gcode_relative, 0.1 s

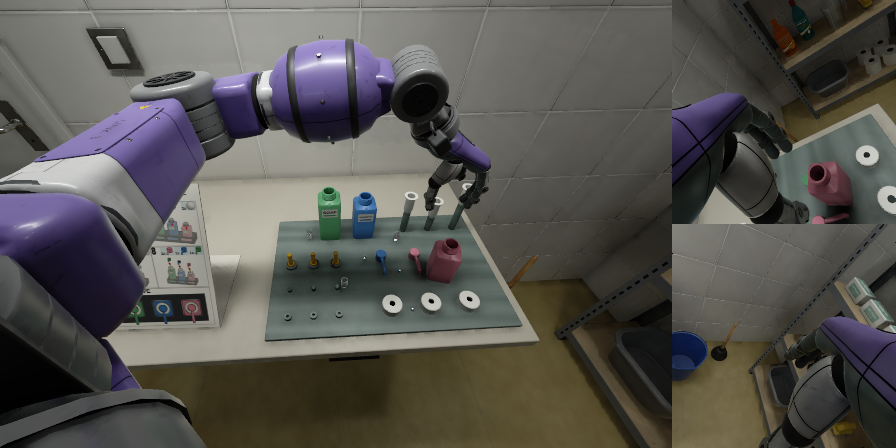R 439 -400 408, 0 0 -100, 100 0 0, 96, tips 15 -12 123, 21 106 124, 4 106 125, -13 107 122. L 543 104 246, -1 0 -100, -75 66 1, 54, tips 15 -12 124, 24 -80 126, 6 -82 125, -10 -40 66. Base. Head 37 46. Camera 134 49 555, 56 42 -72, 60 -80 0

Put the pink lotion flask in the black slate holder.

T2 G91 G1 X7.2 Y-8.2 Z-15.2 A-0.3 B0.0 C-4.2 S48.5
T2 M100 (thumb) 0.7 -4.2 0.1
T2 M100 (index) 0.0 2.2 0.0
T2 M100 (middle) 0.3 2.2 0.0
